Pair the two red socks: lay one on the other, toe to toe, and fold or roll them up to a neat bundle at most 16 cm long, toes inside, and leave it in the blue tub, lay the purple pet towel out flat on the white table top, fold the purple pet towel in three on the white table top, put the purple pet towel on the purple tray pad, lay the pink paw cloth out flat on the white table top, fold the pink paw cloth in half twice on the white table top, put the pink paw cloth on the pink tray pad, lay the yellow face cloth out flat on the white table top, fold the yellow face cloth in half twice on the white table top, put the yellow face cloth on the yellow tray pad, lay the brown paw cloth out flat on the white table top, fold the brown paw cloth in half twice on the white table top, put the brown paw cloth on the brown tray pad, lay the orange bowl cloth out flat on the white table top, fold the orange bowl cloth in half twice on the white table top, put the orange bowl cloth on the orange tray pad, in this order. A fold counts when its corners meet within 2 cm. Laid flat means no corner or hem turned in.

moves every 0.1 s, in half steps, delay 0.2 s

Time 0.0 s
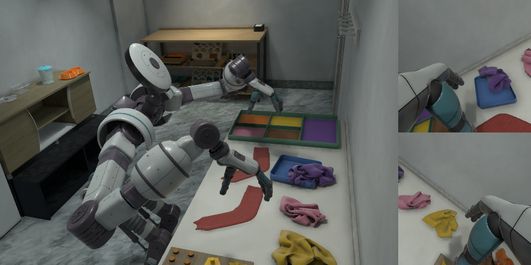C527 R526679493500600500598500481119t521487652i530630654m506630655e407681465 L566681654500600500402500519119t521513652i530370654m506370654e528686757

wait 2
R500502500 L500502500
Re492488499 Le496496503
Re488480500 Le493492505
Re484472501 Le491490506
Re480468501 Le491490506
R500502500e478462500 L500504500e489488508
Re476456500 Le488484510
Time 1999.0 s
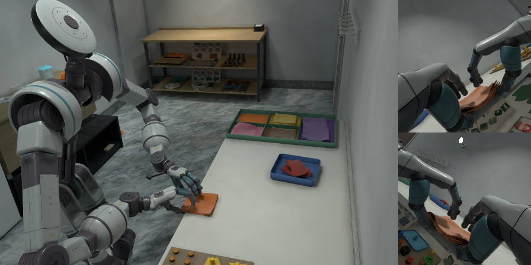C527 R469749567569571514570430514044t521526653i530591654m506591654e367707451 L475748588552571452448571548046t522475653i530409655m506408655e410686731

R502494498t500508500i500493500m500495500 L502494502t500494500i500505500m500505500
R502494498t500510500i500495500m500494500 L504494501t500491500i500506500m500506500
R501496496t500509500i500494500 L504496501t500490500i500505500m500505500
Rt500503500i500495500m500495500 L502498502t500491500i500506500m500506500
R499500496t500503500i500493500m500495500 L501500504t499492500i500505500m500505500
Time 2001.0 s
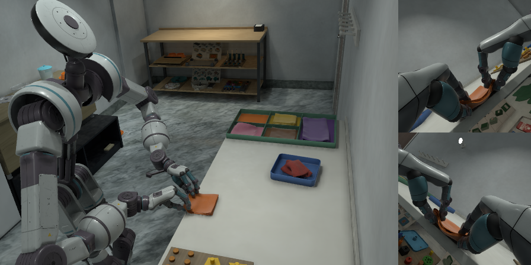C527 R468747566569571514570430514002t522543655i530566656m506564655e366706450 L475748590552571452448571548002t521457655i530435656m505434655e410685732

hold
hold
hold
R502494498 L502494500
R504488497t503532487i497479491m501489494 L504486499
R508480497t502528489i498482492m501490495e511492494 L508478499t502480494
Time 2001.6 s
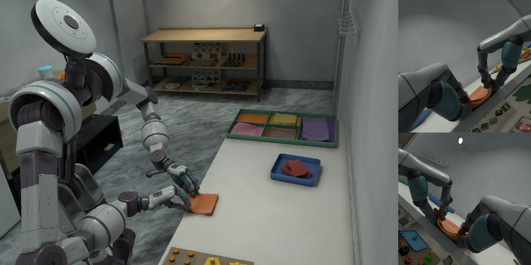C527 R468747566569571514570430514000t522545655i531566656m505564655e366706450 L475748590552571452448571548002t521456655i529435656m506433655e410685732

R511476496t502526491i500483494m501491496 L510474498i500513495
R513470496t503524492i503484494m502492496 L514470498t501481494
R514468498t501522493i498486495 L515470495
R515468495t501522493m501492496 L515468495m500505498e516486501
R517468495t501521493i498488495m501493496 L515468495i499511496
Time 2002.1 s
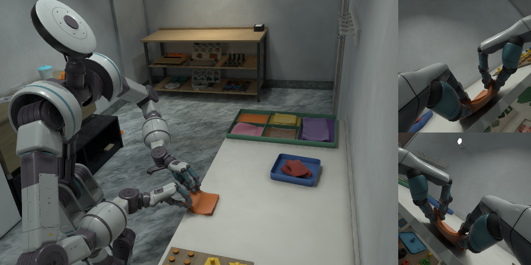C527 R471741565569571514570430514000t522544655i532566656m505565656e369704448 L478741589552571452448571548002t521457655i530436655m506433655e412682733

R517468495t501520494 L517468495
R517470495m501493497e519490493 L517470495
R517468495 L517468495
R517468495t501519494 L517470495
R517470495i500488496 L517468495
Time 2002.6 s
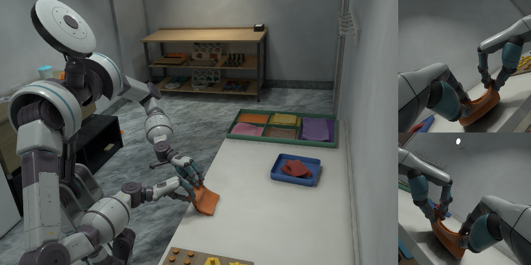C527 R475733564569571514570430514000t521545655i530567656m506565656e373701447 L482733587552571452448571548002t521457655i530437655m506434655e415679734

R517470495 L515468495
R515468495e517488493 L515468495
R515468495 L517468495
R515468495 L515468495
R515468495 L515468495e518484501
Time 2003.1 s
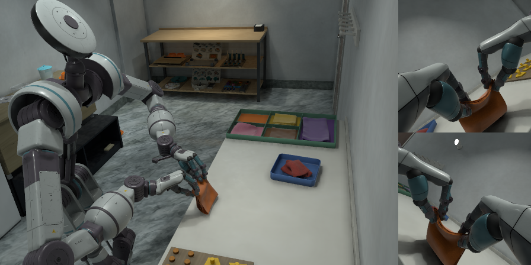C527 R480725563569571514570430514000t522545655i531567656m506564656e377699445 L487725586552571452448571548002t521457655i530437655m506434655e419676734

R515466495 L515466495
R515468495 L516466497
R513468496e519488493 L514468498
R513466496 L512468498
R512466498 L511468496
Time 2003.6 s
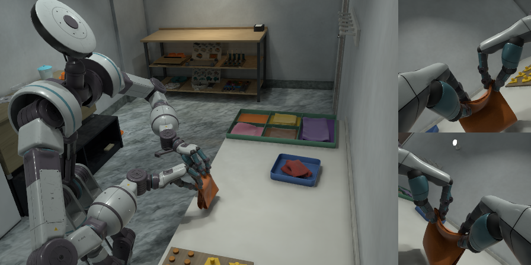C527 R484716561569571514570430514000t522545655i531566656m506564656e381696444 L491716585552571452448571548002t521457655i530437655m506434655e423673734

R512466498t501519494 L512466498
R510468498 L510466498
R510470496e515486495 L508468499
R508474497 L506476497
R504482499 L504484499
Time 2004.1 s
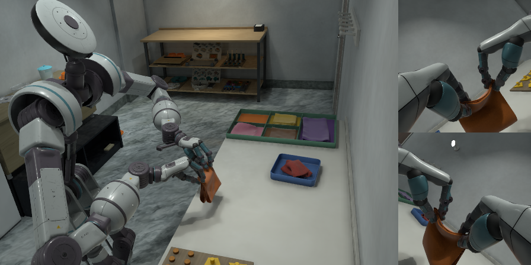C527 R487708561569571514570430514000t522545655i531566656m506564656e385693443 L494707584552571452448571548002t521457655i530437655m506434655e426669735

R502492500 L502492500
hold
hold
hold
hold
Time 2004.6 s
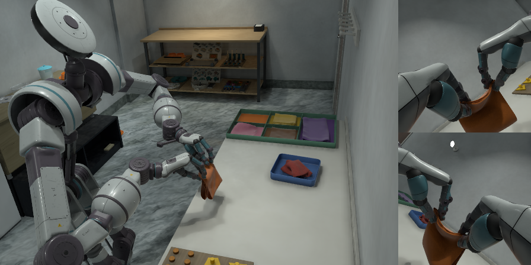C527 R487705560569571514570430514000t522545655i531566656m506564656e386692442 L494704584552571452448571548002t521457655i530436655m506434655e427668735

hold
hold
hold
hold
hold
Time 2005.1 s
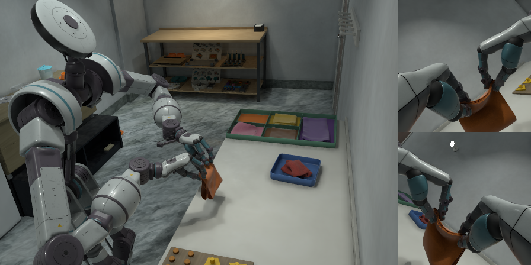C527 R487705560569571514570430514000t522545655i531566656m506564656e386692442 L494704584552571452448571548002t521457655i530436655m506434655e427668735

hold
B500501500
B500502500
B500505500
B500507500
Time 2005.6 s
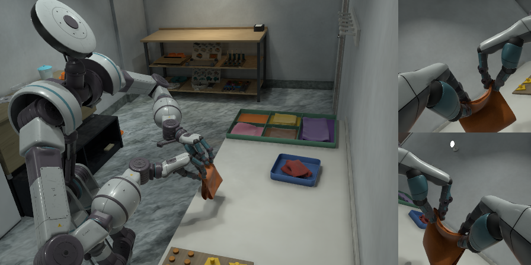C527 R488705561569571514570430514000t522545655i531566656m506564656e386692443 L494704584552571452448571548002t521457655i530436655m506434655e427668735

B501509500
B501512500
B501514500
B500516500
B500518500
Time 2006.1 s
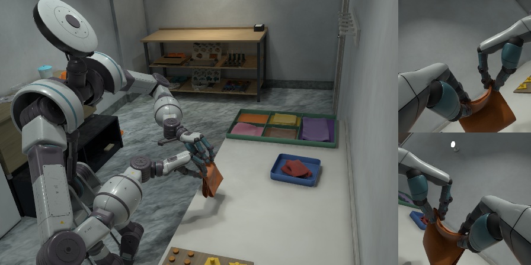C527 R489705565569571514570430514000t522545655i531566656m506564656e387692448 L495704589552571452448571548002t521457655i530436655m506434655e428668740

B501520500
B501522500
B501524500
B501526500
B502528500
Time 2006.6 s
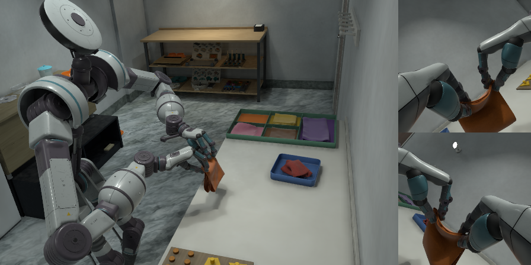C527 R491705575569571514570430514000t522545655i531566656m506564656e390692458 L498704599552571452448571548002t521457655i530436655m506434655e431668751

B502530500
B501531500
B501533500
B501534500
B502536500
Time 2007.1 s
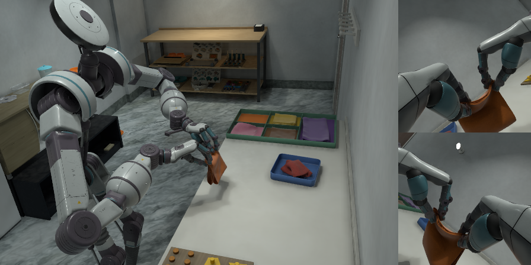C527 R495705590569571514570430514000t522545655i531566656m506564656e393692474 L502704614552571452448571548002t521457655i530436655m506434655e434668766

B502537500
B502538500
B502538500
B502539500
B501540500
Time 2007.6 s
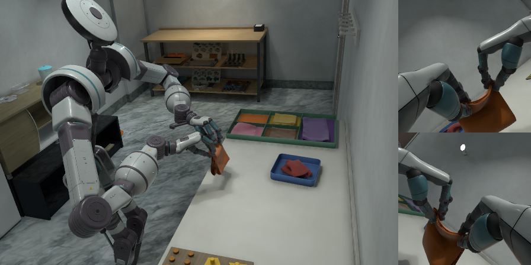C527 R499705609569571514570430514000t522545655i531566656m506564656e398692493 L506704633552571452448571548002t521457655i530436655m506434655e439668785

B501541500
B502542500
B502542500
B502542500
B502542500
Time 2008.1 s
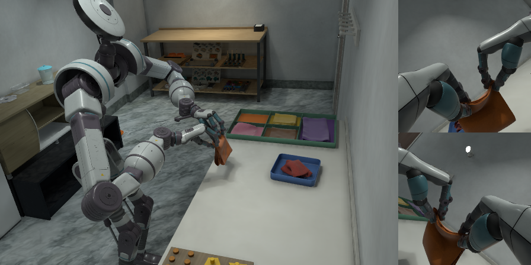C527 R504705630569571514570430514000t522545655i531566656m506564656e403692514 L511704654552571452448571548002t521457655i530436655m506434655e444668806

B502542500
B502541500
B502541500
B502541500
B502541500
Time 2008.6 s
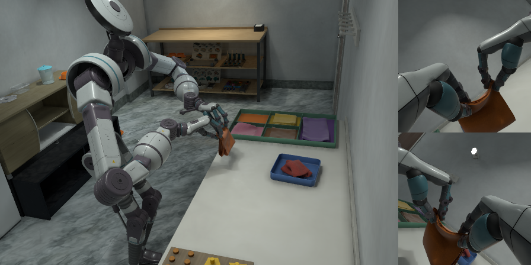C527 R509705651569571514570430514000t522545655i531566656m506564656e408692535 L516704675552571452448571548002t521457655i530436655m506434655e449668827

B501540500
B501539500
B502538500
B502536500
B502535500
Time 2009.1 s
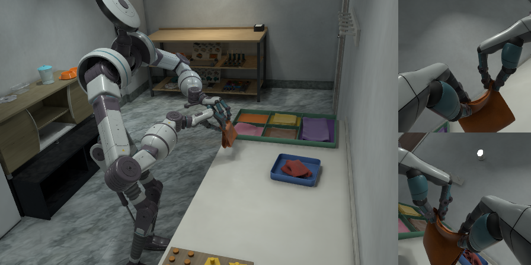C527 R514705672569571514570430514000t522545655i531566656m506564656e413692555 L521704696552571452448571548002t521457655i530436655m506434655e454668848

B501534500
B501533500
B501532500
B502530500
B502528500
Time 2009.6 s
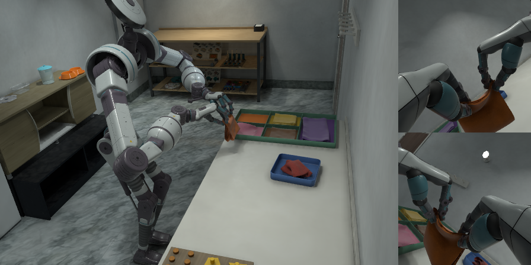C527 R519705689569571514570430514000t522545655i531566656m506564656e417692573 L525704713552571452448571548002t521457655i530436655m506434655e458668865

B501526500
B501524500
B501522500
B501521500
B501519500
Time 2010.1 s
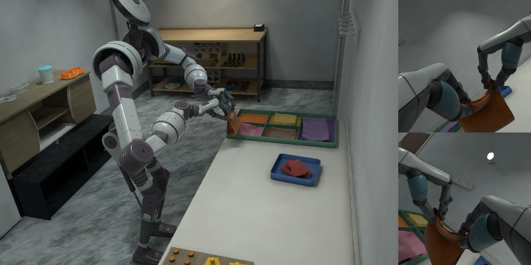C527 R522705703569571514570430514000t522545655i531566656m506564656e421692586 L529704727552571452448571548002t521457655i530436655m506434655e461668878

B501516500
B500514500
B500512500
B500509500
B500507500
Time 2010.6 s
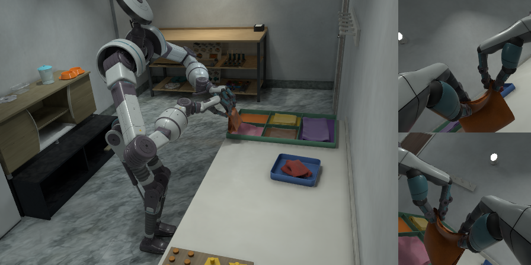C527 R524705712569571514570430514000t522545655i531566656m506564656e422692594 L531704735552571452448571548002t521457655i530436655m506434655e463668886

B500505500
hold
hold
hold
hold
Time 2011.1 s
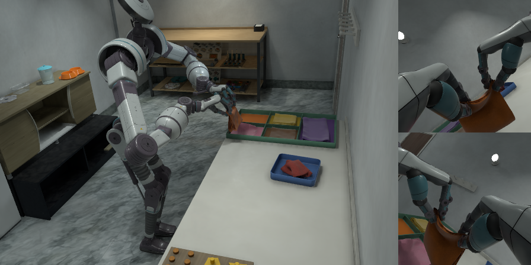C527 R525705714569571514570430514000t522545655i531566656m506564656e423692596 L531704738552571452448571548002t521457655i530436655m506434655e464668888

Lt501480494
R503500504 L503500504
R508500509 L508500509
R515500516500498502500 L513500516500498502500
R524500522 L523498525500496502500
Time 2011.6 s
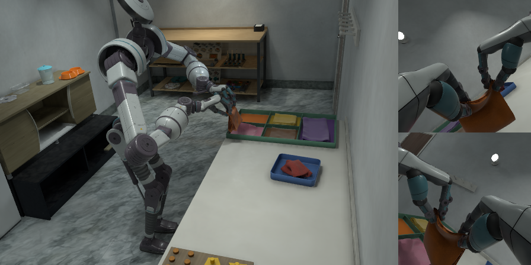C527 R525705714569571514570430514000t522545655i531566656m506564656e424693597 L532704738552571452448571548002t521457655i530436655m506434655e464668889

R531500529500496502500 L530498531500496502500
R536500534501496504500 L532500535501496504500
R539500536501494504500e549504524 L533500537501496504500
R539498536501494504500 L535500539501494504500
R539500536 L535500539
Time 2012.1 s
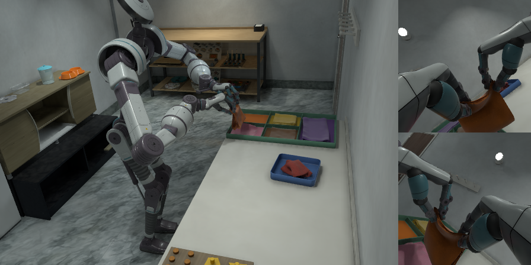C527 R532705722567573516571431516000t522545655i531566656m506564656e433695602 L538704745551572454445569547002t521457655i530436655m506434655e462662892

R539498536500496502500e544502529 L533500539500496502500
R537500536501494504500 L533502539501494504500
R539500536 L535500537501494504500
R538502534503496504500 L534502535503494504500
R541500536503494504500e543498527 L535500537e499476508
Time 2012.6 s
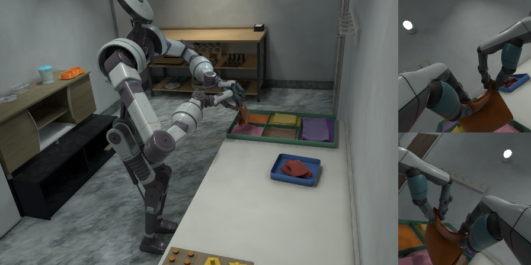C527 R542705731564575519572433519000t522545655i531566656m506564656e445696610 L547704756551574456441567544002t521457655i530436655m506433655e460657895

R540498534 L533500537500496502500
R540500534501496504500 L533502537501494504500
R539500536501494504500e541492527 L534502535501494504500
R540498534500494502500 L534498535501496504500
R538502534501494504500 L532500535501494504500
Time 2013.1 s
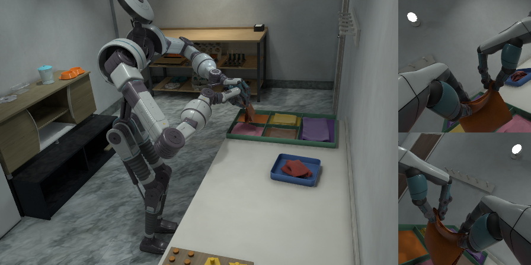C527 R553705741561576522574435521000t522545655i531566656m506564656e456695618 L556705765551576459437565542002t521457655i530436655m506433655e459652897

R538504532501494504500 L532502535501494504500
R538504534500494502500e537486524 L532506535500492502500
R540508534500492502500 L534510535500492502500
R542508533501492504500 L534512535501492504500
R542512531501492504500 L532514533501492504500
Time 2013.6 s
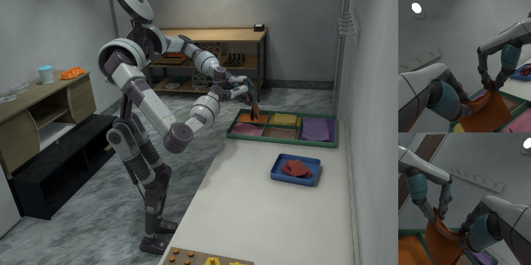C527 R563706750557578526574437525000t522545655i531566656m506564656e466692625 L565706774551577462433563539002t521457655i530436655m506433655e459650898

R540514532501492504500 L532514531501492504500
R540516530501492504500 L532516531501492504500
R540516530501492504500m500494497 L532516531500490502500
R537518528500492502500e528486523 L531516529500492502500e508500497
R533516525500494502500 L529518525501494504500
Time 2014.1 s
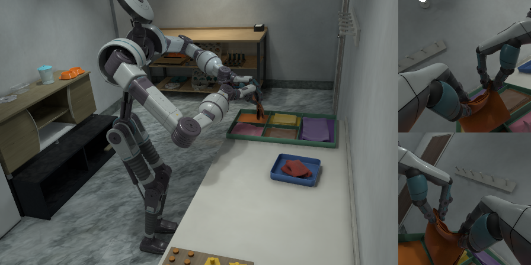C527 R574710759552580530574440530000t522545655i531566656m506564656e474690632 L574710783550579466428560534002t521457655i530436655m506433655e460650897

R526512520500494502500 L524512520500494502500
R517508515 L513510514
R509502507 L505504507
hold
L500500500
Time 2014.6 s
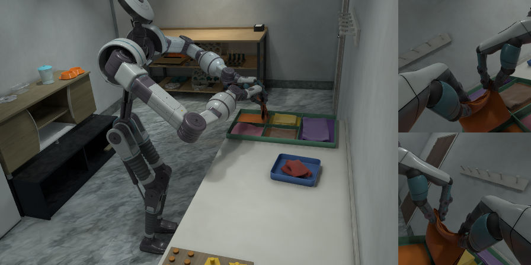C527 R581713765549581533574441534000t522545655i531566656m505564656e478688637 L580713789551580468425559531002t521457655i530436655m506433655e461650897

hold
hold
hold
hold
hold
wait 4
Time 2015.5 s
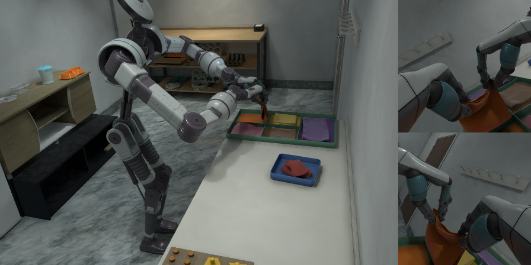C527 R581713765549581533574441534000t522545655i531566656m505564656e478688637 L580713789551580468425559531002t521457655i530436655m506433655e461651896

R494502503 L494500503
R489502506 L489500506
R483502509 L483502509
R481504509 L480504512
R481510509 L480508512
R483512509 L483512509
R487514508e496506503 L487516506
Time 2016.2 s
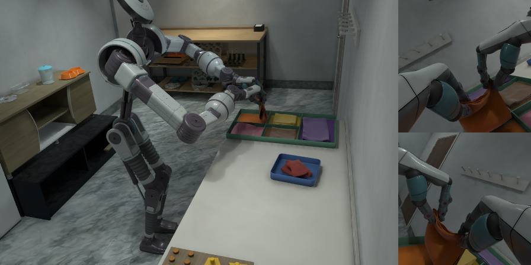C527 R577714766550580533573441534000t522545655i531566656m505564656e476691638 L576714791551580469425559531002t521457655i530436655m506433655e458649898

R491518506 L491518506
R492524503 L492522503
R494526503 L496526503
R504520499 L504522499
R514514498 L512514498
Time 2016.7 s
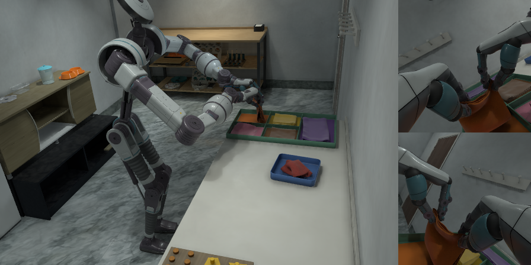C527 R574719768549581533574441534000t522545655i531566656m505564656e474694639 L573719792551580468425559531002t521457655i530436655m506433655e456651898

R521510494 L521508494
R525508492 L527506493500498502500
R529506489500498500500 L527504489
R529504491 L525504492500498500500
R521502492500498500500 L517504493
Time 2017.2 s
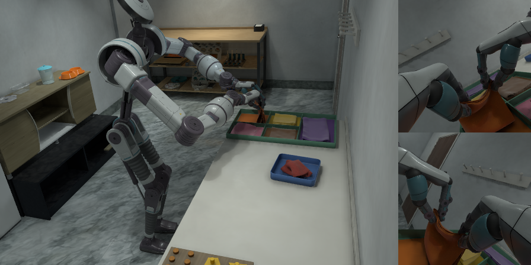C527 R579722767549581533574441534000t522545655i531566656m505564656e475693640 L578722791550581469425559530002t521457655i530436655m506433655e459655896

R511506496500498500500 L510504496500498500500
R504508497 L504508499e508502497
R500512500 L500510502
R498508500e502498498 L498508500
hold
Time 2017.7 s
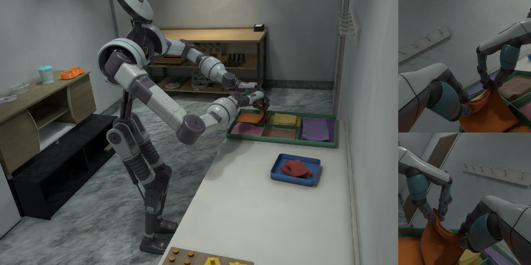C527 R583724766549581534573441535000t522545655i531566656m505564656e476693640 L581724790551581469424559529002t521457655i530436655m506433655e461657894

hold
hold
hold
R500496500 L500498502
R500494500 L500496502
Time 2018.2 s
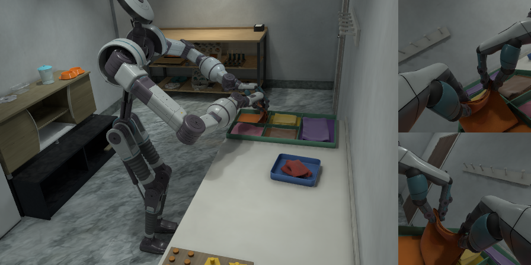C527 R582725766549581534573441535000t522545655i531566656m505564656e476692640 L581724790551581469424559529002t521457655i530436655m506433655e461657894

R500492502 L500492502
R500490502 L500490500
R500488500 L500488500
R502488498 L500488500
R502488498 L502488500
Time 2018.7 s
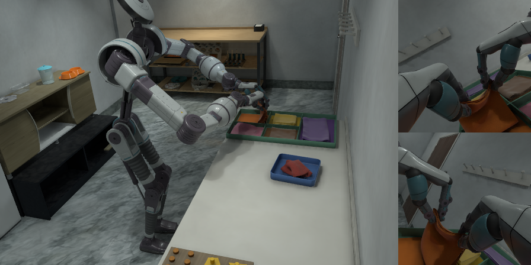C527 R582723766549580534573441535000t522545655i531566656m505564656e477691639 L581723790551581469424559529002t521457655i530436655m506433655e461656895

R502490500 L504490499
R504494499 L506492499
R504498499 L504496497
L502498498
hold
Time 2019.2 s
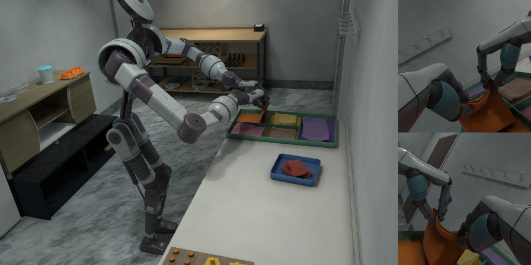C527 R583720766549581534573441535000t522545655i531566656m505564656e478690639 L582720790551581469424559529002t521457655i530436655m506433655e462655895

hold
L500500500
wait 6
R508500497 L506500499
R513500496 L511500496
R515500495 L513502496
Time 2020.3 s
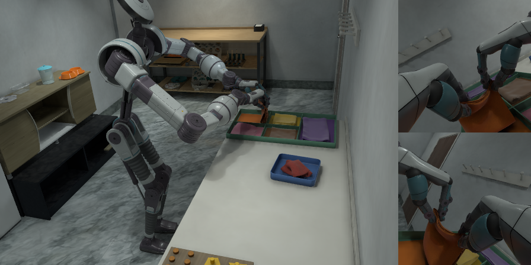C527 R584720765549580534573441535000t522545655i531566656m505564656e478690639 L582720790551581469424559529002t521457655i530436655m506433655e462655895

R510504496 L512504498
R502512500 L504512501
R494520503500502500500 L496518503500502500500
R489518506500504500500 L491518506500504498500
R483512507500506500500 L489512508500504498500
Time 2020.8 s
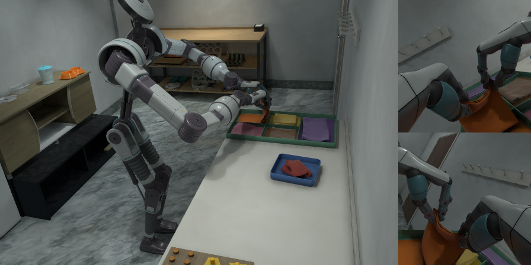C527 R585723765549581533573441535000t522545655i531566656m505564656e478691640 L584723789550581469424558530002t521457655i530436655m506433655e463657893

R479508510500506498500 L486510511500504498500
R477508510500506498500 L483506509500504498500
R477506510500504498500e485518509 L479506510502506498500
R475506510500504498500 L481504509500506498500
R475508510500506498500 L483506509500506498500
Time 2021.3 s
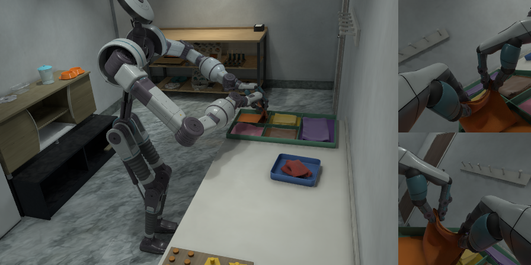C527 R580725767551580531574441531000t522545655i531566656m505564656e474697643 L580725791551580467427560533002t521457655i530436655m506433655e459658895

R475510510500508498500 L483510509500506498500e485500507
R477508510499508496500 L486506511500508498500
R479508508499508496500e482524513 L483508509500508498500
R479510508499508496500 L485510507499508496500
R479508508499508496500 L487510506499508496500
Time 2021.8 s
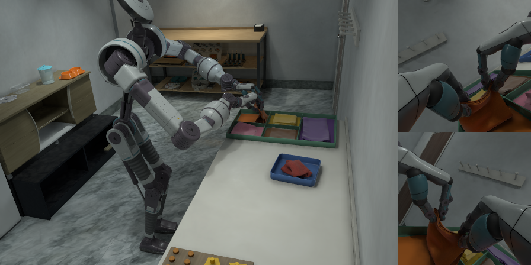C527 R574727769555579528575439527000t522545655i531566656m505564656e468704646 L576727794550579464430561537002t521457655i530436655m506433655e454659897

R477510510499508496500 L487510506499508496500
R479510510499508496500 L487510504499508496500
R477514510499508496500 L486512498499510496500
R479514508499508494500 L487512506499508496500
R479514508499508494500e479522518 L488514510499506496500
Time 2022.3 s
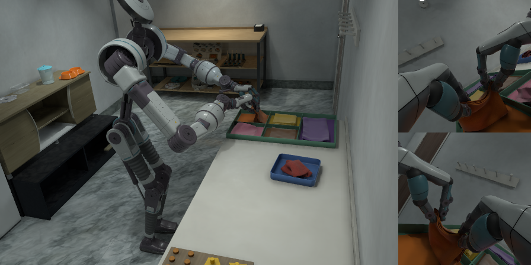C527 R569730771559577524574436522000t522545655i531566656m505564656e463710650 L572729794550577459436564543002t521457655i530436655m506433655e443671895

R479512508499508494500 L486514515499506494500e415628432
R479514510499508496500 L488516510499506496500e434606434
R481516507499508496500 L487518508499506496500
R483516507499508496500 L491516506499506496500
R483516507499508496500 L491518506499506496500
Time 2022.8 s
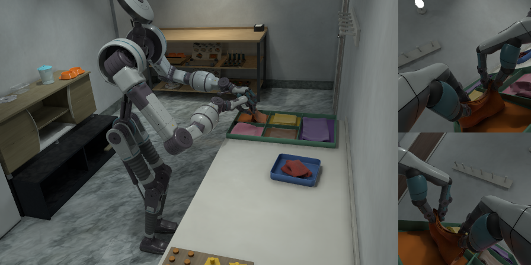C527 R564733773564575519573433517000t522545655i531566656m505564656e457716655 L568733797550575456441566546002t521457655i530436655m506433655e425699880

R483518507499508496500 L491518506499508496500
R483520507499506496500 L489518506499508496500
R483518507497506496500 L491518506500506498500
R483518507497508496500e487510517 L490518504497506496500
R485518507499508496500 L492516503497506496500
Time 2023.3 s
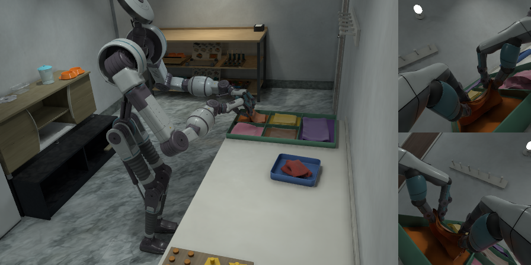C527 R560737775567573515572431513000t522545655i531566656m505564656e452720659 L566737799550573453446568549002t521457655i530436655m506433655e420707873

R487518504499506496500 L492516503499506496500
R489516504500504498500 L494512503
R494508503500504498500 L496510503500502498500
R496506503 L498506502500502500500
L500502500
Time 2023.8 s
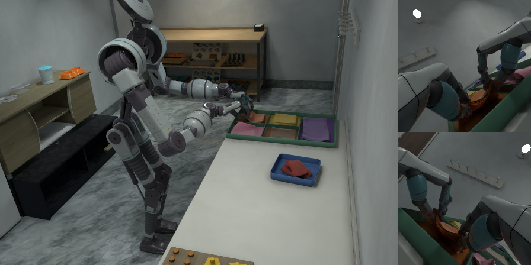C527 R556741776570571511570429510000t522545655i531566656m505564656e448724663 L564741799550571450450571550002t521457655i530436655m506433655e417713866

hold
hold
R502494498500498500500 L502496500
R504488497 L502490500500498500500
R508482497500496502500 L504482497500496500500
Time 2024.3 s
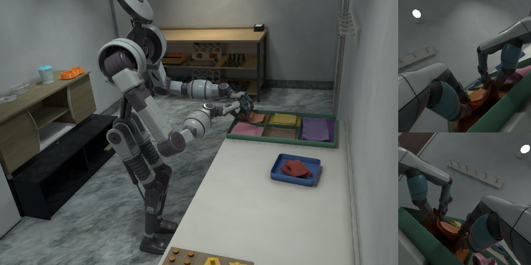C527 R556741776570571511570429510000t522545655i531566656m505564656e448724663 L564741799549571450450570551002t521457655i530436655m506434655e418713866

R508480497500496502500 L504480497500496502500
R510476496500494502500 L506476499500496502500
R511474496500494502500 L506476497500494502500
R513472494500494502500e521482482 L506476497500494502500
R513476494500494502500 L505476495500492502500
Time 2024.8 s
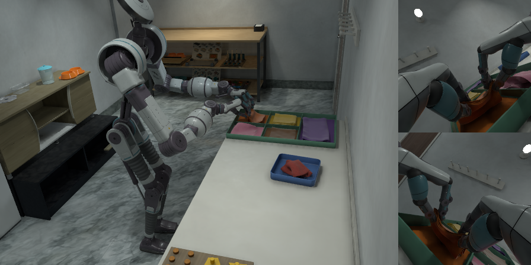C527 R558736775569572514570430513000t522545655i531566656m505564656e451721660 L565736799550572452447570549002t521457655i530436655m506433655e419708871

R515476493500492502500 L508476497502492502500
R517478491500492502500 L507478495500492502500
R517476491501492504500 L509476494500492502500
R517478493501492504500 L509476492500492502500
R517478493500492502500 L510474490500492502500
